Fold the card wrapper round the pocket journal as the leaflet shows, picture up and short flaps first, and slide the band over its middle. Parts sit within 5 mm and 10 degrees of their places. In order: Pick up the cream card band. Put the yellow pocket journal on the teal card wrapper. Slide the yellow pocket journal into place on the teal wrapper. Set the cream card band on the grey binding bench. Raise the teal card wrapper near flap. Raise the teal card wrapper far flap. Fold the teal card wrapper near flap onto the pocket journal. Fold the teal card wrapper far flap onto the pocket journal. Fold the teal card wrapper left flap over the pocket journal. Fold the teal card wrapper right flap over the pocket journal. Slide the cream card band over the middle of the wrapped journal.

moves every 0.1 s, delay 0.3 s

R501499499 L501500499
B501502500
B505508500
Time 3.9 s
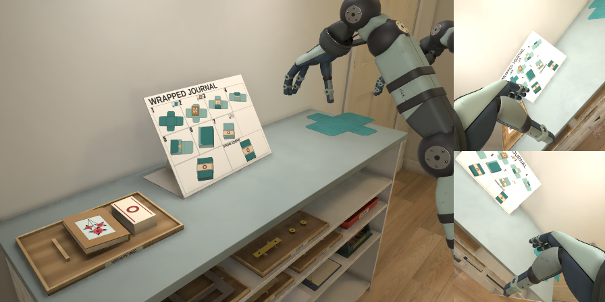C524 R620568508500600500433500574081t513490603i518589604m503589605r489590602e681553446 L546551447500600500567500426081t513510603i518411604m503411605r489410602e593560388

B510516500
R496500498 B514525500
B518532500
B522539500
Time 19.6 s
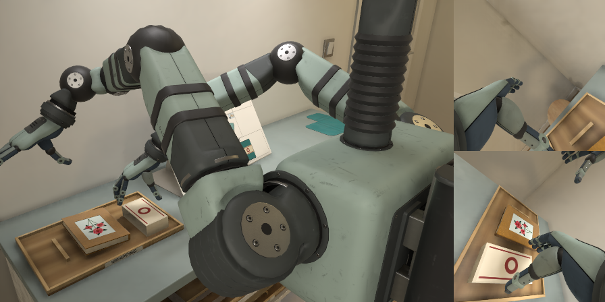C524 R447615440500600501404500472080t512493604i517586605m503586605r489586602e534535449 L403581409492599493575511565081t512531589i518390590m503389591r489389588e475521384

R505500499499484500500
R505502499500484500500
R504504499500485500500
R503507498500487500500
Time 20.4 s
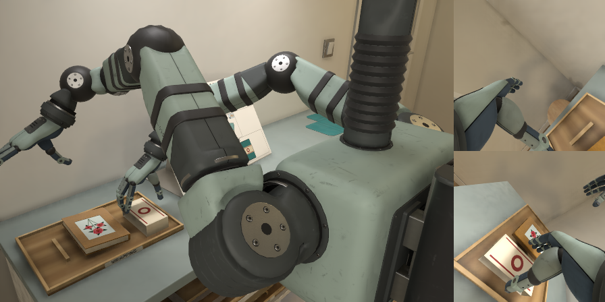C524 R449618439500600500426500433080t512493604i517586605m503586605r489586602e532541450 L403581409492599493575511565081t512531589i518390590m503389591r489389588e475521384

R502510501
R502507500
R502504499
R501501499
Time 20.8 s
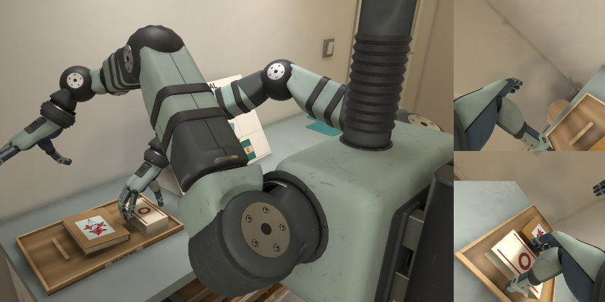C524 R449623439500600500427500431080t512493604i517586605m503586605r489586602e530545450 L403582409492599493575511565081t512531589i518390590m503389591r489389588e475521384

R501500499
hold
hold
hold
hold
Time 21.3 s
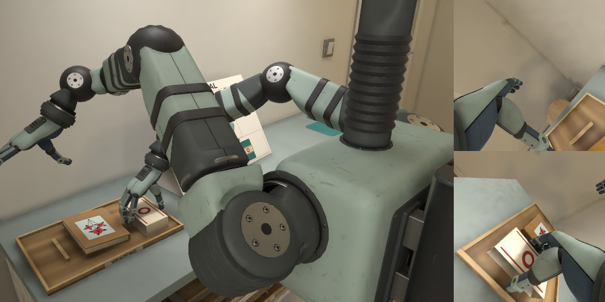C524 R449625439500600500427500431080t512493604i517586605m503586605r489586602e530545451 L403582409492599493575511565081t512531589i518390590m503389591r489389588e475521384

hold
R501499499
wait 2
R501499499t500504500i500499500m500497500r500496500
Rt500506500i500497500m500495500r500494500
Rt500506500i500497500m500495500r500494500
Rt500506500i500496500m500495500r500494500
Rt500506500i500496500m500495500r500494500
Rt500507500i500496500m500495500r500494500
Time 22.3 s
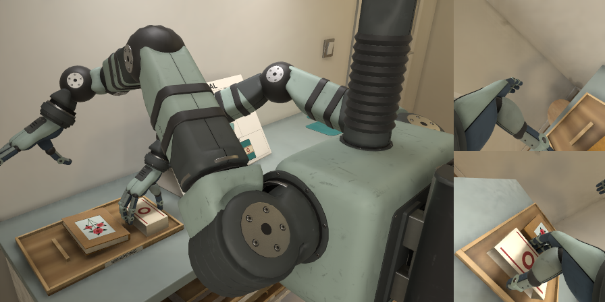C524 R449625439500600500427500431071t513499604i517583606m503581605r490580602e530545450 L403582409492599493575511565081t512531589i518390590m503389591r489389588e475521384

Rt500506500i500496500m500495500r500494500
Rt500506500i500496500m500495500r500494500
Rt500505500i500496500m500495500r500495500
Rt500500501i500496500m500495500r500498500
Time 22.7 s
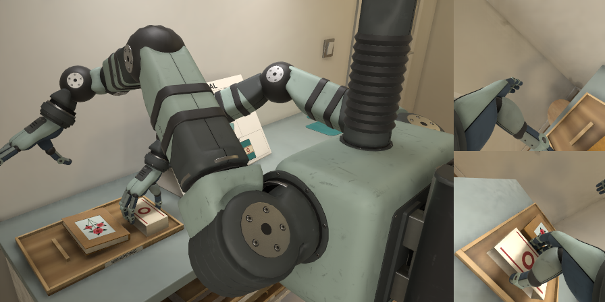C524 R449625439500600500427500431059t513505604i517578606m503576605r490574602e530545450 L403582409492599493575511565081t512531589i518390590m503389591r489389588e475521384

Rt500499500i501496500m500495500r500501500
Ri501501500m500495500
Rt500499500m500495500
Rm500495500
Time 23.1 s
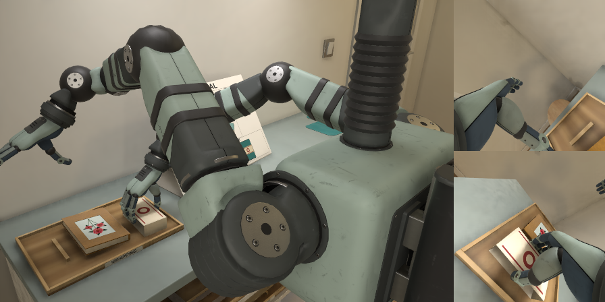C524 R449625439500600500427500431052t513508605i517574606m503570605r490570602e530545450 L403582409492599493575511565081t512531589i518390590m503389591r489389588e475521384

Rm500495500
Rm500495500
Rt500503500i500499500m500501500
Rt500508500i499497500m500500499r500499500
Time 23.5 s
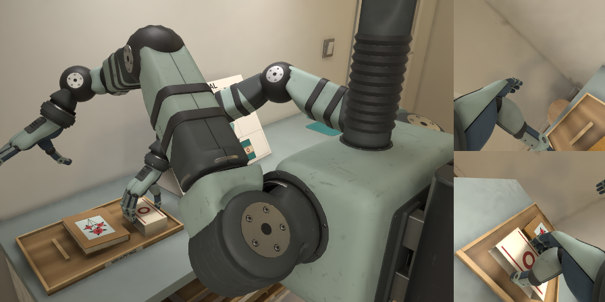C524 R449625439500600500427500431051t513506605i518575606m503564605r490571602e530545450 L403582409492599493575511565081t512531589i518390590m503389591r489389588e475521384

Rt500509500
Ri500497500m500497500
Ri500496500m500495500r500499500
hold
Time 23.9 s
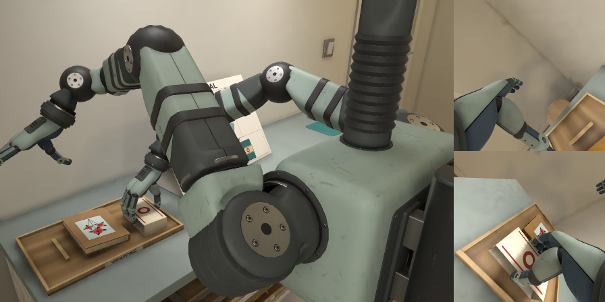C524 R449625439500600500427500431048t513509605i518573606m503564605r490571602e530545450 L403582409492599493575511565081t512531589i518390590m503389591r489389588e475521384

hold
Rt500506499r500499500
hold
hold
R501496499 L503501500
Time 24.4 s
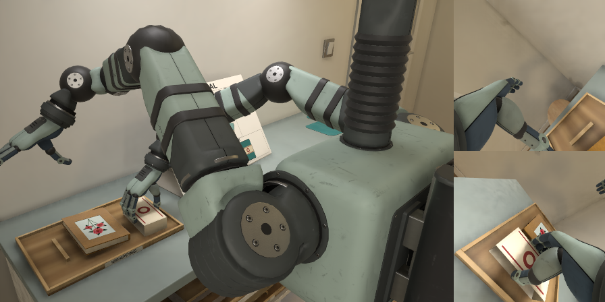C524 R449625439500600500427500431046t513509605i517572605m503563605r490570602e530545450 L403582409492599493575511565081t512531589i518390590m503389591r489389588e475521384

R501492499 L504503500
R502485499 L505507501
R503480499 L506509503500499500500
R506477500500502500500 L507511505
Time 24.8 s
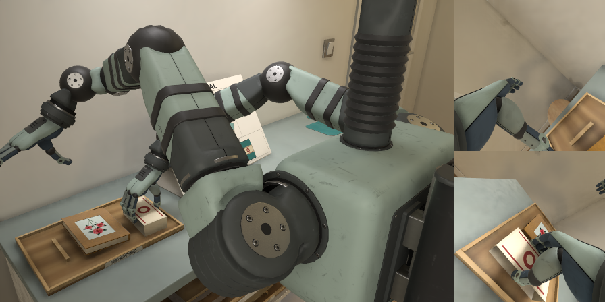C524 R449624439500600500427500431045t513510604i517572605m503563605r490569602e530545450 L404582409492599493575511565081t512531589i518390590m503389591r489389588e475521384

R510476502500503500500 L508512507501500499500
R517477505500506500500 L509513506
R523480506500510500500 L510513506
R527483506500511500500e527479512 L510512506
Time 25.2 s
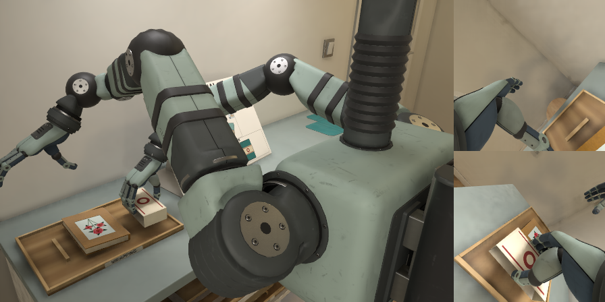C524 R450617439500600500427500432045t513510604i517572605m503563605r490569602e532540450 L405586410492599493575511566081t512531589i518390590m503389591r489389588e475522386

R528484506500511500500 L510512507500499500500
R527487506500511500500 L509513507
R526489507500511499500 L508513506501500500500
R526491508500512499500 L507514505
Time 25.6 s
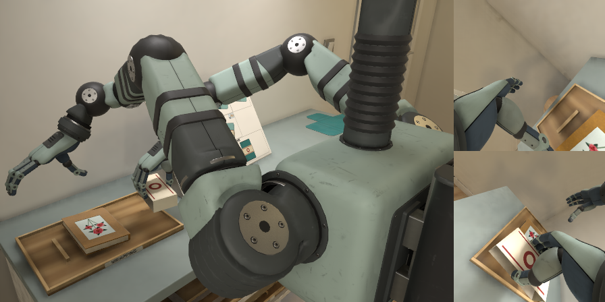C524 R460608442500600500418500443045t513510604i517572605m503563605r490569602e546527455 L409592414493600493575510566081t512531589i518390590m503389591r489389588e475525388

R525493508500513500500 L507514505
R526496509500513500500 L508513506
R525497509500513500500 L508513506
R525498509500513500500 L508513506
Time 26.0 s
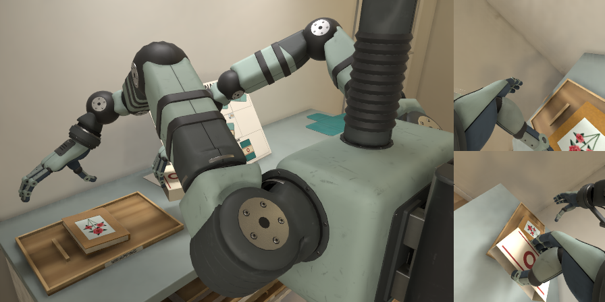C524 R470604445500600500410500456045t513510604i517572605m503563605r490569602e554522457 L412597417493600494574509566081t512531589i518390590m503389591r489389588e475527390

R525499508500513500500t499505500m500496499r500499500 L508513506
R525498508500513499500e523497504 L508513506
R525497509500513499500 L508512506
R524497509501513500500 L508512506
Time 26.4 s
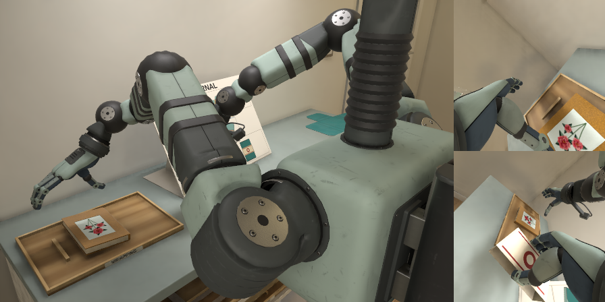C524 R480602449500600500403500475045t513510604i517572605m503563605r490569602e565518459 L415603420493600494574509566081t512531589i518390590m503389591r489389588e476531392

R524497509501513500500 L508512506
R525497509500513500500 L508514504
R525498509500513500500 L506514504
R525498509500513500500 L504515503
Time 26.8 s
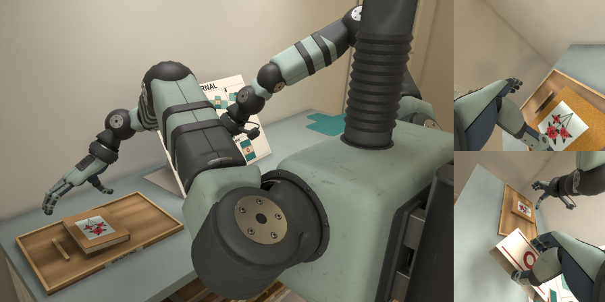C524 R491602454500600500400500494045t512509604i517571605m503562605r490568602e575516460 L418609423493600494574509566081t512531589i518390590m503389591r489389588e477536395

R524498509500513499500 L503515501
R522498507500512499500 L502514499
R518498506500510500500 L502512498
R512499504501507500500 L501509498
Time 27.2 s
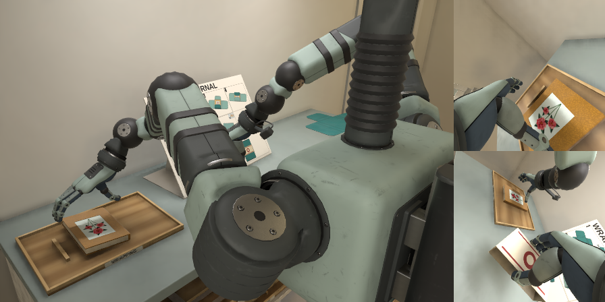C524 R501601458500600500401500514045t512509604i517571605m503562605r490568602e585514459 L421615426493600494574509566081t512531589i518390590m503389591r489389588e478541397

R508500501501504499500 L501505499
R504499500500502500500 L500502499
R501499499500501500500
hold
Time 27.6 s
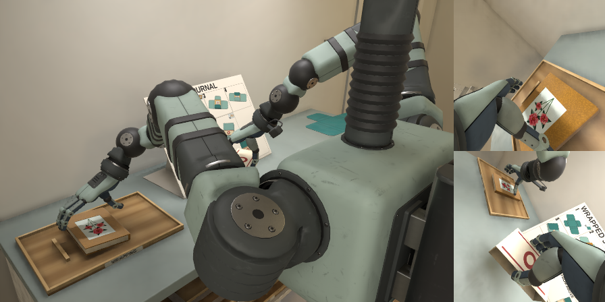C524 R509601461500600500404500528045t512509604i517571605m503562605r490568602e592513458 L422620426493600494574509566081t512531589i518390590m503389591r489389588e478544398

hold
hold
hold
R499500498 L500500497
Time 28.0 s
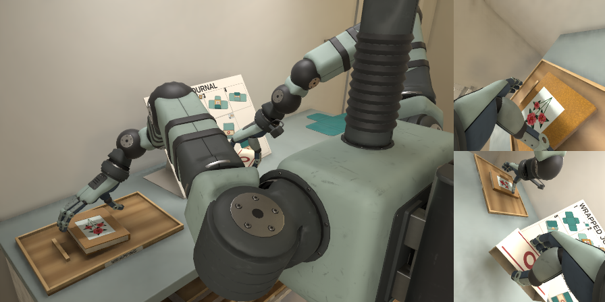C524 R510601462500600500405500531045t512509604i517571605m503562605r490568602e592513457 L422621427493600494574509566081t512531589i518390590m503389591r489389588e478545398

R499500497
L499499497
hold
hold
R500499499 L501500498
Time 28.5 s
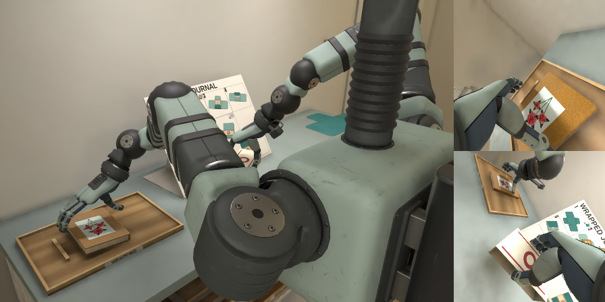C524 R510601461500600500405500530045t512509604i517571605m503562605r490568602e592513457 L422621426493600494574509566081t512531589i518390590m503389591r489389588e478544398

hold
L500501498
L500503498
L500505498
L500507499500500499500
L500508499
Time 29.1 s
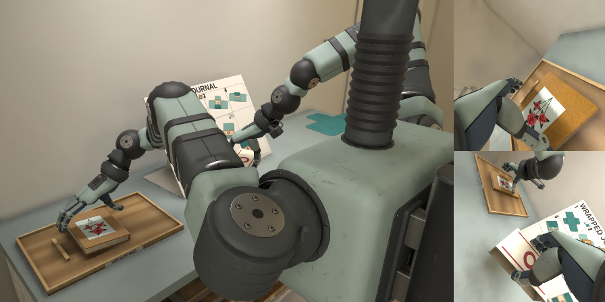C524 R510601461500600500405500530045t512509604i517571605m503562605r490568602e592513457 L421622426493600494574509566081t512531589i518390590m503389591r489389588e477544398

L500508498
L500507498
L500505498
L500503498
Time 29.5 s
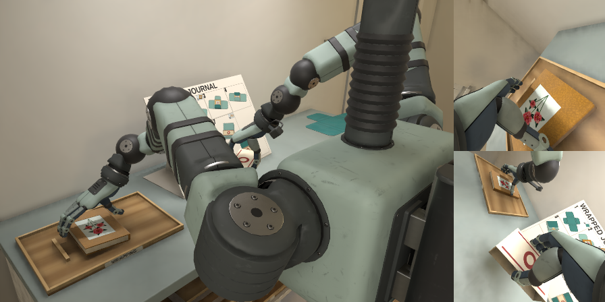C524 R510601461500600500405500530045t512509604i517571605m503562605r490568602e592513457 L421625426494600494575509566081t512531589i518390590m503389591r489389588e477547399

L500502498
hold
hold
hold
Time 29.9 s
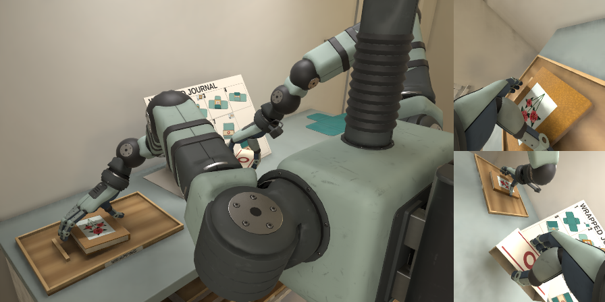C524 R510601461500600500405500530045t512509604i517571605m503562605r490568602e592513457 L421627426494600494575509566081t512531589i518390590m503389591r489389588e477548399

Lt500497504i500503503m500504503r500503503
Lt500494507i500506506m500507506r500507506
Lt500491508i500509507m500510507r500510508
Lt500491507i500511508m500511508r500511508
Lt501500500i500512507m500511507r500511507
Lt500506495i500512507m500511507r500511506
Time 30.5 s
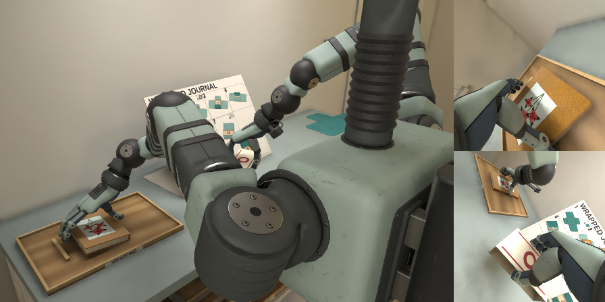C524 R510601461500600500405500530045t512509604i517571605m503562605r490568602e592513457 L421627426494600494575509566081t512528592i518393593m503393594r489392590e477549399

L500500497t500507494i500505503m500511504r500511504
Lt500495502i500505501m500500499r500504502
Li500504500
Li500503500
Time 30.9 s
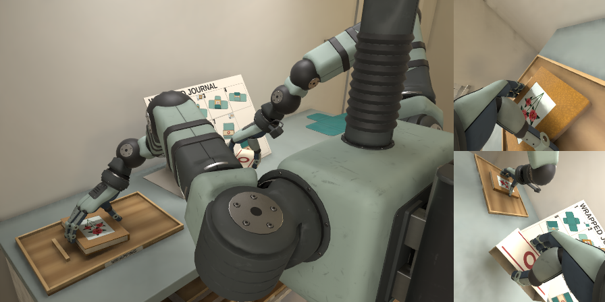C524 R510601461500600500405500530045t512509604i517571605m503562605r490568602e592513457 L421627426493600494574509566081t513528593i518405602m503407604r489408601e477548399

Lt499498501i500504501
Lt499500500r500502501
Li500504502
Lt499499500i500505501r500503501
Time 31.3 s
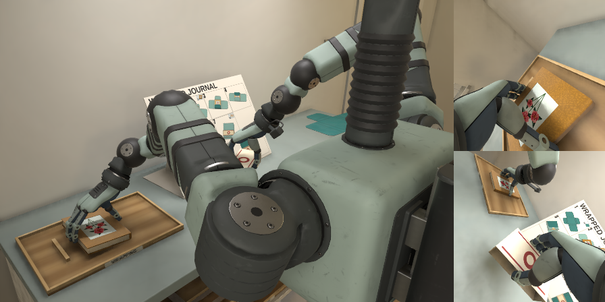C524 R510601462500600500405500531045t512509604i517571605m503562605r490568602e592513457 L422627426493600494575509566081t513523596i518407602m503406602r489409601e477548399

Li500505501r500503501
hold
Lm500501500r500503501
Lt499498501i500504502r501504501
Lt499497501i500505502m500501500
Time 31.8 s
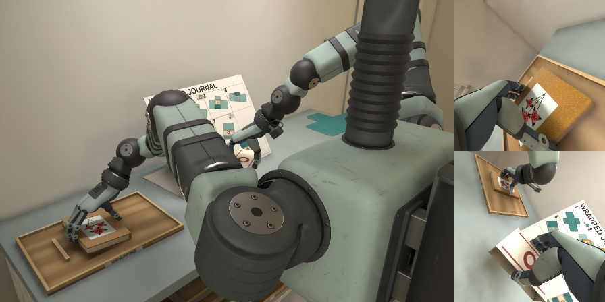C524 R510601461500600500405500530045t512509604i517571605m503562605r490568602e592513457 L421627426494600494575508566081t513523595i518408602m503407602r490409602e476548399

Lt499497502i500506502m500501500
Lt499496502i500508502
Lt498496502m500502501r500505501
Li500509503
L500500498500500500500t498496502i500510503r500506502
Lt498495502i500512503m500503500
hold
Lt497494502i500513504m500504501r500508502
Lt499497502i500508503m500502501r500505501
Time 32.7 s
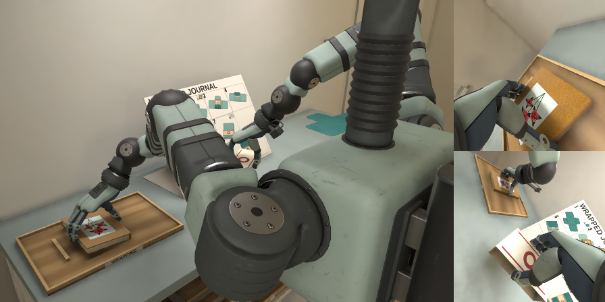C524 R510601461500600500405500530045t512509604i517571605m503562605r490568602e592513457 L422627426494600495575508566081t513522597i518407602m503407603r490409601e476548399

Lt497500500i500502501m500501500r500501500
L500501498499499501500t499500500i500500499m500499500r500499500
L501501498t500500499i500499499m500499499
Rt501506500r500499500 L502501498t501501499m500499499r500499499
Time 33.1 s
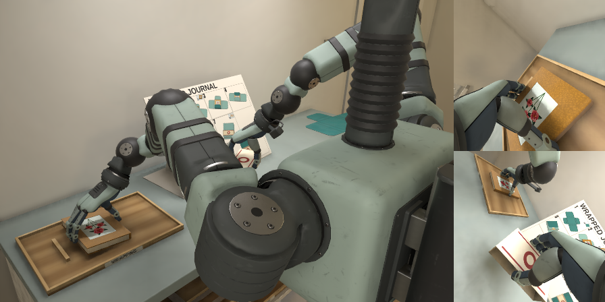C524 R510601461500600500405500530045t512509604i517571605m503562605r490568602e592513457 L421627426495600495575508566081t513522598i518407602m503407603r489409601e476548399

L502500499500499500500t503502499i500499500m500499499r500499499
L502500500500498500500t498504497i500497498m500496497r500496497
L502499500t497504497i500497498
L503499500t498502498i500498498r500498499
